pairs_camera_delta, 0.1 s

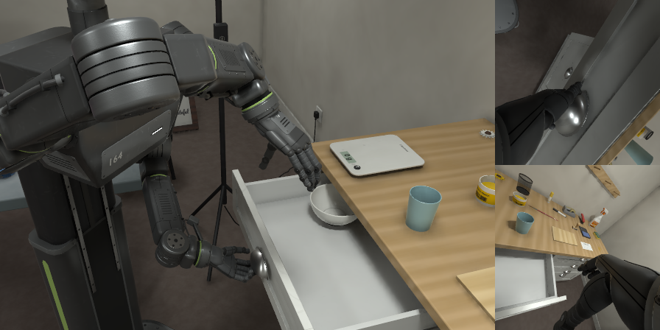R 73 13 827, -2 84 55, 88 27 -38, 81, tips 13 -10 103, 18 89 104, 3 89 105, -11 90 102, -24 88 86. L 22 208 1121, 96 -25 -14, -29 -71 -64, 0, tips 54 -80 67, 20 -67 88, 4 -71 93, -12 -65 88, -27 -58 77. Camera 848, 0 -84 -55

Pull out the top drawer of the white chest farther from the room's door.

R: position x=+0 y=+36 z=+13 rotation rx=+1.5 ry=-8.5 rz=-0.7 | L: position x=-1 y=+11 z=+7 rotation rx=+0.0 ry=+0.1 rz=+0.7 thumb thumb_x=+0 thumb_y=+0 thumb_z=+0 middle middle_x=+0 middle_y=+0 middle_z=+0 ring ring_x=+0 ring_y=+0 ring_z=+0 little little_x=+0 little_y=+0 little_z=+0
